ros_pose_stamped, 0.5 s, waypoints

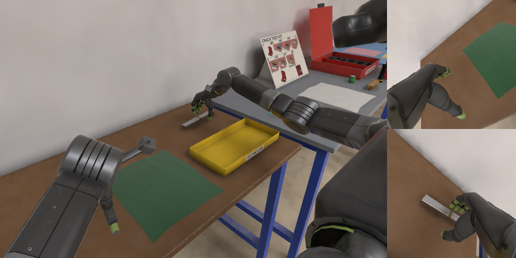R 774 -278 849, 6 1 -100, 99 11 6, 62, tips 15 8 124, 21 85 126, 4 86 125, -12 86 122, -27 87 109. L 464 309 934, 0 -5 -100, -100 -1 0, 96, tips 15 12 123, 21 -106 124, 4 -106 125, -13 -107 122, -28 -104 102. Base. Camera 46 420 1353, 65 -58 -50, -67 -75 0
right_pose: {position: {x: 0.7739, y: -0.2776, z: 0.8493}, orientation: {x: 0.666, y: 0.746, z: 0.023, w: 0.019}}
right_gripper: {position: 0.0624}
right_thumb: {thumb_x: 0.0151, thumb_y: 0.0082, thumb_z: 0.1244}
right_index: {index_x: 0.0210, index_y: 0.0853, index_z: 0.1256}
right_middle: {middle_x: 0.0040, middle_y: 0.0858, middle_z: 0.1251}
right_ring: {ring_x: -0.0124, ring_y: 0.0857, ring_z: 0.1217}
right_little: {little_x: -0.0275, little_y: 0.0873, little_z: 0.1088}
left_pose: {position: {x: 0.4644, y: 0.3092, z: 0.9336}, orientation: {x: 0.709, y: -0.705, z: 0.017, w: 0.017}}
left_gripper: {position: 0.0960}
left_thumb: {thumb_x: 0.0151, thumb_y: 0.0120, thumb_z: 0.1231}
left_index: {index_x: 0.0211, index_y: -0.1057, index_z: 0.1242}
left_middle: {middle_x: 0.0040, middle_y: -0.1062, middle_z: 0.1253}
left_ring: {ring_x: -0.0125, ring_y: -0.1069, ring_z: 0.1215}
left_little: {little_x: -0.0281, little_y: -0.1044, little_z: 0.1022}
base: {forward: 0.0000, left: 0.0000, turn_left: 0.000}

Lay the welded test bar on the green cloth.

right_pose: {position: {x: 0.8008, y: -0.2831, z: 0.8497}, orientation: {x: 0.665, y: 0.745, z: 0.045, w: 0.040}}
right_gripper: {position: 0.0627}
right_thumb: {thumb_x: 0.0152, thumb_y: 0.0080, thumb_z: 0.1244}
right_index: {index_x: 0.0210, index_y: 0.0855, index_z: 0.1256}
right_middle: {middle_x: 0.0040, middle_y: 0.0859, middle_z: 0.1252}
right_ring: {ring_x: -0.0125, ring_y: 0.0856, ring_z: 0.1217}
left_pose: {position: {x: 0.4644, y: 0.3094, z: 0.9337}, orientation: {x: 0.709, y: -0.705, z: 0.017, w: 0.017}}
base: {forward: 0.0001, left: 0.0002, turn_left: 0.000}
